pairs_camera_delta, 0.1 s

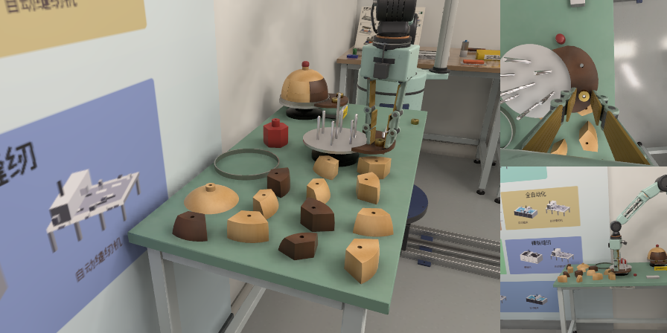R 353 -83 1122, 2 90 43, 80 24 -55, 37. Base. Camera 512, -2 -90 -43

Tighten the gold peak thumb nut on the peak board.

position x=+0 y=+0 z=+0 rotation rx=-0.1 ry=-3.7 rz=-1.8
